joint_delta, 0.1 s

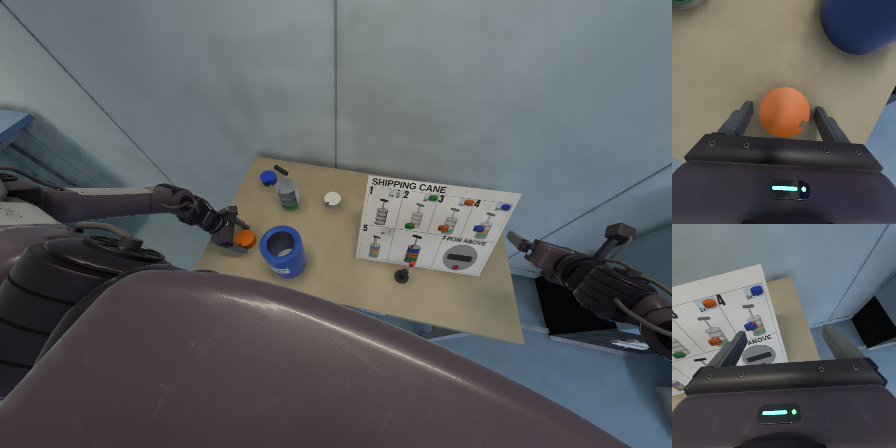R joints -25 71 9 125 -30 -36 88, 513 -337 265, 77 0 -64, 0 -100 0, 110. L joints 18 83 -67 83 -30 19 28, 336 472 23, 19 -34 -92, -87 -48 0, 88. Torso joints 805. Base. Camera 116 26 750, 47 19 -86, 37 -93 0

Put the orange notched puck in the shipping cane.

L457518499519594509602500 B500500500
